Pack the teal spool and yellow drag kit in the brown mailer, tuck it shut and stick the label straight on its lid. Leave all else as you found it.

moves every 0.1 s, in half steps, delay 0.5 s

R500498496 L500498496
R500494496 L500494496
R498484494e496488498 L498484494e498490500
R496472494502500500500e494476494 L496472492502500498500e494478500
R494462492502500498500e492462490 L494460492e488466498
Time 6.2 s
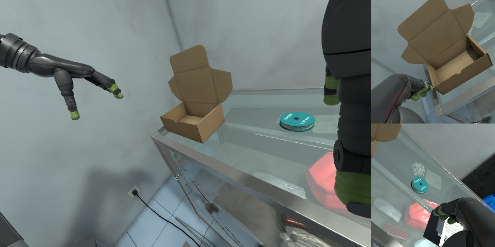C528 R526523276500600500566500575096t515488623i521606624m504606625r487607622l472604602e573502218 L434511334500600500434500425096t515512623i521394624m504394625r487393622l472396602e378519282 E545509

R496456492502500498500e492456488 L496456492e486454496
R500448496e490448484 L498448496502500500500e488442494
R502442496e488446484 L500442496e490434490
R502442498e486446484 L500442496e492434490
R500448498e488448484 L502448496e490440490
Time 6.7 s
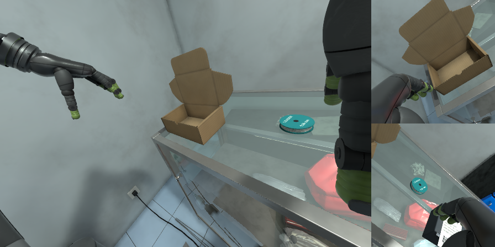C528 R526517268500600500566500575096t515488623i521606624m504606625r487607622l472604602e572497209 L434505327500600500434500425096t515512623i521394624m504394625r487393622l472396602e377514275 E545509

R500454498e488450484 L500452498e490444492
R500456496e490454486 L500454498e490446492
R500456498e490454488 L500456498e490448492
R500454498e488452486 L502454498e490444492
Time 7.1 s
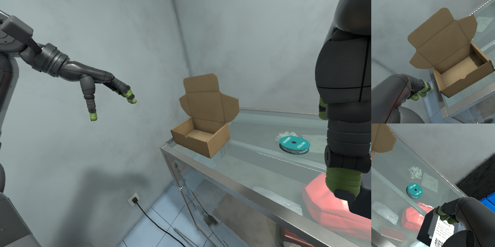C524 R533524276501600500568499573096t515488623i521606624m504606625r487607622l472604602e576503214 L442512337501600501432501427096t515512623i521394624m504394625r487393622l472396602e383520286 E545509

R500456498e490452486 L502456498e490446492
R502454496e488452486 L500452498e492444492
R502456498e490454488 L500454498e492446492
R502454498e488452488 L502452498e492444492
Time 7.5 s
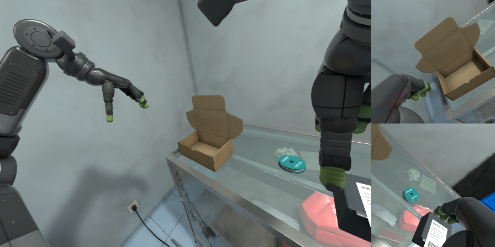C522 R539528284501600500569499573096t515488623i521606624m504606625r487607622l472604602e579507218 L448516345501600501431501427096t515512623i521394624m504394625r487393622l472396602e387522293 E545509

R500456498e488454490 L502456498e492446492
R500452498e488452488 L502452498e494446492
R502458498e490456490 L500456498e494448494
R502454498e488454490 L502454498e494446494
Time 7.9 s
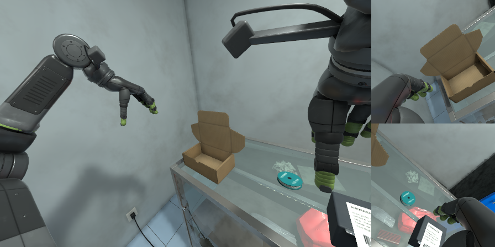C519 R542529289501600500569499572096t515488623i521606624m504606625r487607622l472604602e580506219 L453517352501600501431501428096t515512623i521394624m504394625r487393622l472396602e389518298 E545509

R502456498e490454493 L502454498500500500500e494446494
R502452498e488452493 L502452498e496444494
R502456498e490454493 L502454498e496446496
R504454498e488452493 L502452500e498446496
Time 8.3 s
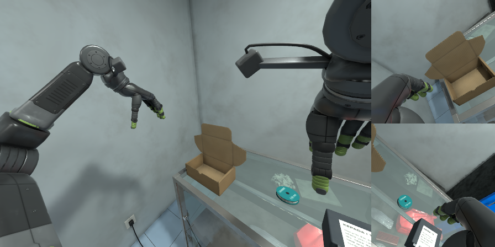C517 R552536297501600500569499572096t515488623i521606624m504606625r487607622l472604602e588514225 L463524360501600501431501428096t515512623i521394624m504394625r487393622l472396602e398524305 E545509

R504456500e490454495 L504454500e498448496
R504456500500500502500e490454495 L504454500e498448498
R502456500e490454497 L504456498500500500500e498450498
R502458500e490456497 L502458500e498452500
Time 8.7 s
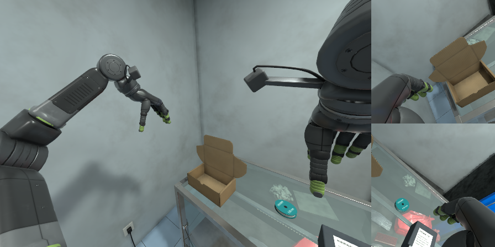C515 R557540301501600500570499571096t515488623i521606624m504606625r487607622l472604602e590517226 L468528364501600500430501429096t515512623i521394624m504394625r487393622l472396602e402525308 E545509

R502466500e494460498 L502464500e496458500
R502476498e496468498 L502474500500500500500e496468502
R504484498500500500500 L504484500
R504494500
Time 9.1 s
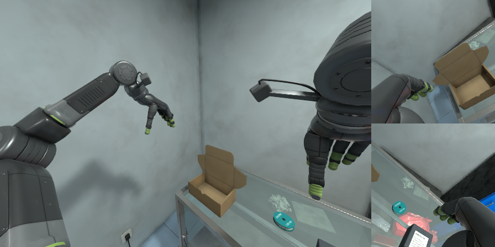C513 R561539308501600500570499572096t515488623i521606624m504606625r487607622l472604602e592516232 L473527372500600501430501429096t515512623i521394624m504394625r487393622l472396602e405522314 E545509

hold
hold
hold
hold
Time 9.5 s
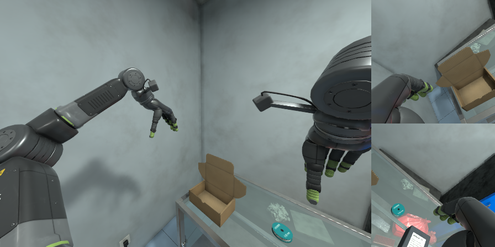C512 R568543306500600500571500571096t515488623i521606624m504606625r487607622l472604602e597518227 L480530371500600500429500429096t515512623i521394624m504394625r487393622l472396602e412524313 E545509

hold
B500502499
B500508496
B500515493
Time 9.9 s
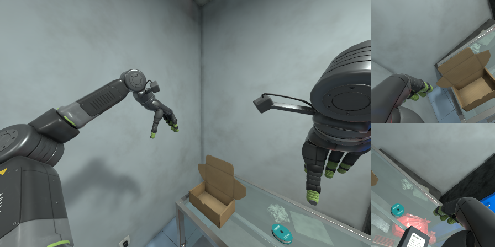C511 R569544307500600500571500571096t515488623i521606624m504606625r487607622l472604602e597519228 L481532371500600500429500429096t515512623i521394624m504394625r487393622l472396602e412525313 E545509

B501523489
L496502504498500500500 B501529486
B501536482
B501542480
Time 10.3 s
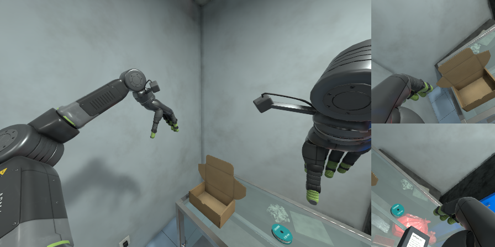C511 R569544307500600500571500571096t515488623i521606624m504606625r487607622l472604602e597519228 L481531371500600500429500430096t515512623i521394624m504394625r487393622l472396602e412524313 E545509

B502547477
B502551475
B503554474
B503559472
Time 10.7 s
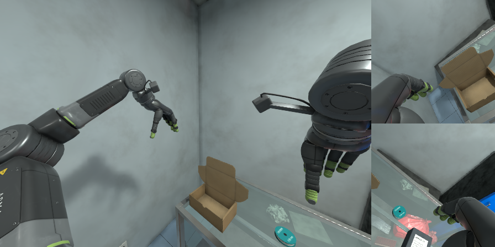C511 R564544314500600500571500571096t515488623i521606624m504606625r487607622l472604602e594520235 L476532378500600500429500429096t515512623i521394624m504394625r487393622l472396602e408525319 E545509

B503560471
B503561470
B503561470
B502560471
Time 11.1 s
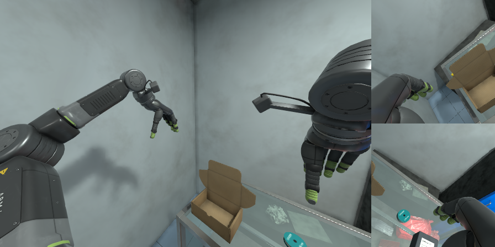C511 R563545313500600500572500570096t515488623i521606624m504606625r487607622l472604602e592521234 L476533379500600500428500430096t515512623i521394624m504394625r487393622l472396602e408526319 E545509

L503496495 B502558472
B502556473
B502553474
B502548477
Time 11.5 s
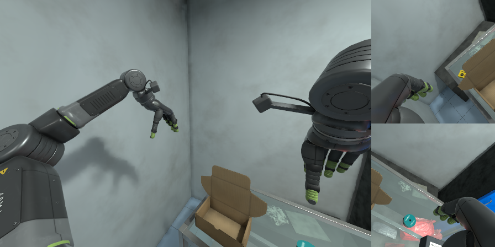C511 R564542308500600500571500571096t515488623i521606624m504606625r487607622l472604602e595518228 L477530373500600500429500430096t515512623i521394624m504394625r487393622l472396602e409523311 E545509

B502544479
B502538482
B501531485
B501525488
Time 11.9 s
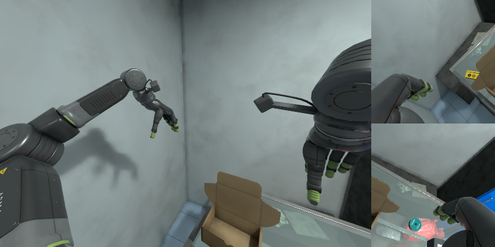C512 R566546312500600500570500572096t515488623i521606624m504606625r487607622l472604602e597522233 L477534375500600500430500429096t515512623i521394624m504394625r487393622l472396602e410526314 E545509

R503498494 B500518491
B500510495
hold
hold
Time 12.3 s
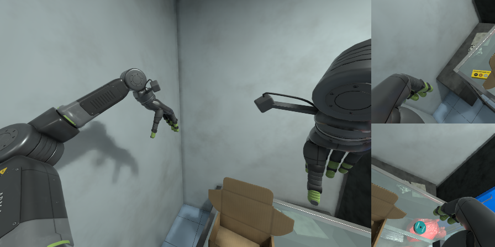C511 R565547310500600500571500571096t515488623i521606624m504606625r487607622l472604602e595523230 L477535374500600499429500430096t515512623i521394624m504394625r487393622l472396602e410527314 E545509

hold
hold
hold
hold
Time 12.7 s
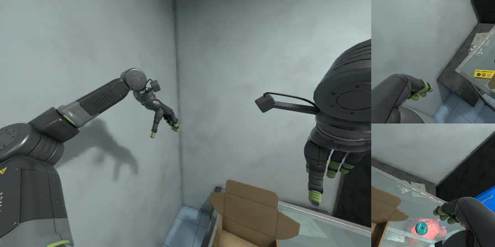C511 R567544310500600500570500571096t515488623i521606624m504606625r487607622l472604602e597519231 L479531374500600499430500429096t515512623i521394624m504394625r487393622l472396602e411524316 E545509

hold
hold
hold
hold
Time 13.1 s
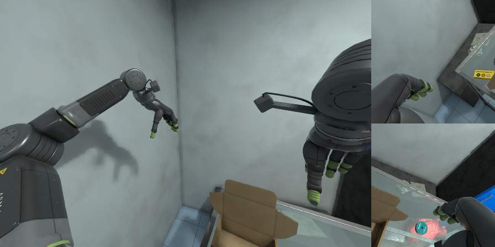C510 R566540312500600500569500572096t515488623i521606624m504606625r487607622l472604602e595515234 L476527375500600500430500428096t515512623i521394624m504394625r487393622l472396602e409520316 E545509

hold
R500502500 L500500500
R502512500e500512504 L502510500e500516506
R504526500e504528506 L504526500e502534508
